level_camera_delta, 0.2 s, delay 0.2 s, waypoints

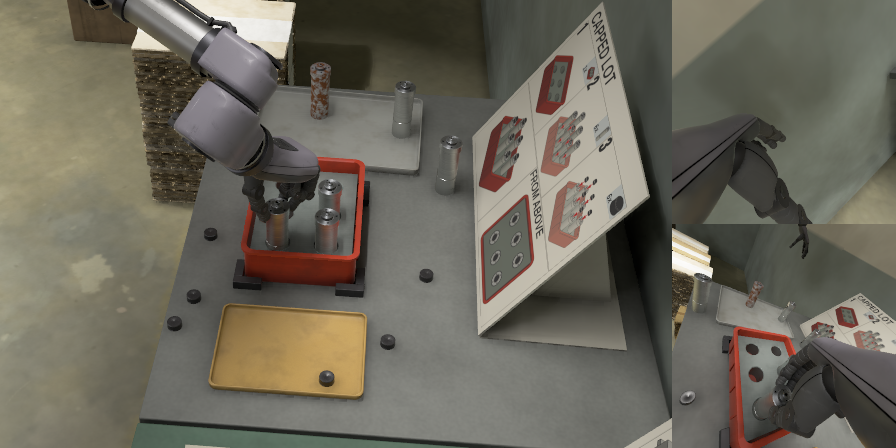R -49 822 903, 0 100 0, 69 0 72, 25, tips 15 25 124, 22 65 125, 5 65 125, -12 42 56, -28 40 51. L 375 716 1750, 0 100 0, -97 0 24, 96, tips 15 12 123, 26 -105 124, 5 -106 125, -16 -106 122, -40 -102 103. Base. Camera 1751, 2 69 73, 100 -4 0

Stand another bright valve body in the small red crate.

R500510500500502500486t503528490i499485495m500485494r500500500l500499501 L500500500 B500499500
